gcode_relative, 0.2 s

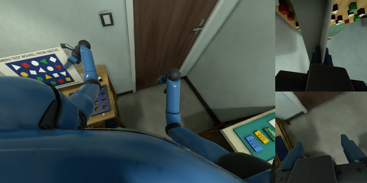R 566 -65 910, 41 13 -90, 29 -96 0, 94. L 451 674 1005, -59 64 -49, -81 -51 31, 7. Base. Camera 95 17 1516, 48 13 -87, 25 -97 0

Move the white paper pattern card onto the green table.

T2 G91 G1 X-38.7 Y21.3 Z4.6 A0.0 B0.0 C0.0 S0.0
